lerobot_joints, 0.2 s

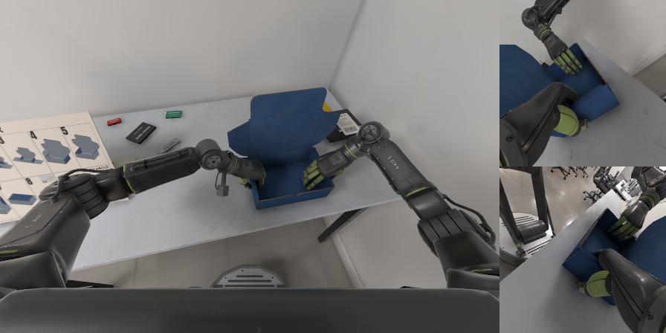R joints 35 39 -32 73 -96 93 86, 446 -267 815, 2 0 -100, -30 95 -1, 54, tips 16 40 125, 23 109 123, 5 110 123, -15 109 121, -29 105 102. L joints 52 30 -77 97 71 -47 -20, 417 -15 834, 2 -8 -100, -19 98 -8, 5, tips 12 -33 124, 23 -53 125, 4 -54 124, -13 -53 120, -28 -74 109. Torso joints 460. Base. Head 0 55. Camera 92 -1 1418, 57 0 -82, 0 -100 0
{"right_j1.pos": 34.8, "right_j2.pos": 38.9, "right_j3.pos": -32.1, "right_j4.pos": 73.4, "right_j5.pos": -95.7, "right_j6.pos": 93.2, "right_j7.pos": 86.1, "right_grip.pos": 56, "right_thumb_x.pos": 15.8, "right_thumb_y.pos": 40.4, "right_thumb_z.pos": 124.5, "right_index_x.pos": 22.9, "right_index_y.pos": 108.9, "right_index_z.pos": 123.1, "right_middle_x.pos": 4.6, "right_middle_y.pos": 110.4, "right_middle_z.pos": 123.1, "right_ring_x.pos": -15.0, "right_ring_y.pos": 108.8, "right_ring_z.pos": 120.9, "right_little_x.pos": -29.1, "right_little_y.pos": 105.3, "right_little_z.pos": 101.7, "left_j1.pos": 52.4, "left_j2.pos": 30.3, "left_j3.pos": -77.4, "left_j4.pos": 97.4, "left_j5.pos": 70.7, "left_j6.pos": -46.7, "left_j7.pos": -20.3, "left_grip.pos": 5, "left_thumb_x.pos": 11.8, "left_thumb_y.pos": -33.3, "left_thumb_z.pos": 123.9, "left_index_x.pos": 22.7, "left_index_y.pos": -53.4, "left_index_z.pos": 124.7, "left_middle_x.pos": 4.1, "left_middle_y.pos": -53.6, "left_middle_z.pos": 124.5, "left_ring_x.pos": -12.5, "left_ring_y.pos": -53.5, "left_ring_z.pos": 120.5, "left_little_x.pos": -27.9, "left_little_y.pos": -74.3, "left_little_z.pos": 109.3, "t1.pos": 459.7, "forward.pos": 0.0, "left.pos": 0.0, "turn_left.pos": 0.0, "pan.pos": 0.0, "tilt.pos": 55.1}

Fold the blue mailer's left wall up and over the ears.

{"right_j1.pos": 34.6, "right_j2.pos": 38.7, "right_j3.pos": -32.8, "right_j4.pos": 73.7, "right_j5.pos": -96.9, "right_j6.pos": 92.7, "right_j7.pos": 86.8, "right_grip.pos": 54, "right_thumb_x.pos": 15.9, "right_thumb_y.pos": 39.7, "right_thumb_z.pos": 124.8, "right_index_x.pos": 23.0, "right_index_y.pos": 108.4, "right_index_z.pos": 122.9, "right_middle_x.pos": 6.6, "right_middle_y.pos": 103.4, "right_middle_z.pos": 128.2, "right_ring_x.pos": -15.7, "right_ring_y.pos": 108.7, "right_ring_z.pos": 121.0, "right_little_x.pos": -29.0, "right_little_y.pos": 105.6, "right_little_z.pos": 101.5, "left_j1.pos": 52.3, "left_j2.pos": 30.4, "left_j3.pos": -77.4, "left_j4.pos": 97.2, "left_j5.pos": 71.0, "left_j6.pos": -46.6, "left_j7.pos": -20.6, "left_grip.pos": 0, "left_thumb_x.pos": 15.8, "left_thumb_y.pos": -47.3, "left_thumb_z.pos": 119.9, "left_index_x.pos": 21.4, "left_index_y.pos": -45.6, "left_index_z.pos": 121.3, "left_middle_x.pos": 5.1, "left_middle_y.pos": -45.6, "left_middle_z.pos": 121.5, "left_ring_x.pos": -11.5, "left_ring_y.pos": -45.5, "left_ring_z.pos": 117.5, "left_little_x.pos": -27.5, "left_little_y.pos": -74.9, "left_little_z.pos": 109.3, "t1.pos": 459.4, "forward.pos": -0.1, "left.pos": -0.1, "turn_left.pos": 0.0, "pan.pos": 0.0, "tilt.pos": 55.1}
